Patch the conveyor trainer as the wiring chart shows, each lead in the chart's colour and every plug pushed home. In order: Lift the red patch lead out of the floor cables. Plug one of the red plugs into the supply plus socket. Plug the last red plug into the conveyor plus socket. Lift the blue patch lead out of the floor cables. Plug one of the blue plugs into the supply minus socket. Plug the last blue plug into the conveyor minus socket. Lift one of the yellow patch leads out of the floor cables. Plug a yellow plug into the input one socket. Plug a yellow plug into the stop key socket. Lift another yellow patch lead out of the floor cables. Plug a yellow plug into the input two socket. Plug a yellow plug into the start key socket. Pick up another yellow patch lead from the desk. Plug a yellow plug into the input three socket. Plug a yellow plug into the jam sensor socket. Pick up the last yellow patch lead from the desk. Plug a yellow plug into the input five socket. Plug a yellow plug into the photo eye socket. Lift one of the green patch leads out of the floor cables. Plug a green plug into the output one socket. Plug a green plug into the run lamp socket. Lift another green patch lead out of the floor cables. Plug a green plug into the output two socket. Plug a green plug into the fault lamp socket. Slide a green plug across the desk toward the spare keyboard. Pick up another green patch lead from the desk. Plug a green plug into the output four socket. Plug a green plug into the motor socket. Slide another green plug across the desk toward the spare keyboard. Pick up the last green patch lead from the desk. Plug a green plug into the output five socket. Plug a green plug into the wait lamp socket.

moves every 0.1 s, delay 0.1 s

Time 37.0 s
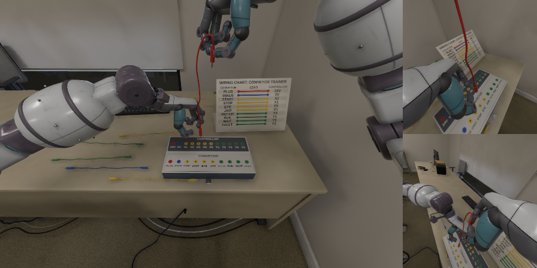C545 R504531346471594480434496575000t524544633i527569635m508555579e617560310 L493595348530593478442500419012t524465633i526419635m509446593e360574292 E500545

L511498494497501499500
L510498494497500499500
Rt503512495m500501500 L507499496498500499500
L503500498
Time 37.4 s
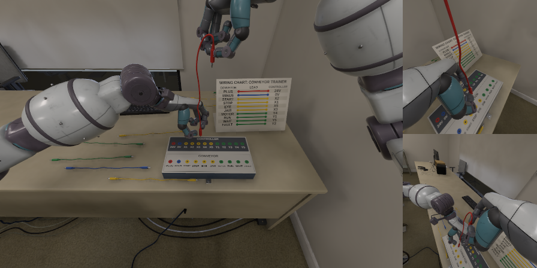C545 R504531346471594480434496575000t524544633i527569635m508555579e617560310 L497594346531591474441497419012t524465633i526419635m509446593e362574294 E500545

hold
hold
hold
hold
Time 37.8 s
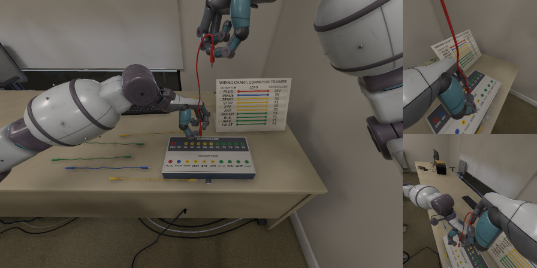C545 R504531346471594480434496575000t524544633i527569635m508556579e617560310 L498594346532591473441497419012t524465633i526419635m509446593e362575294 E500545

L500500501t500496500i500504500
L499500502t500495500i501505500
L499500502i501505500
Li501505500
Lt500498500i500505500
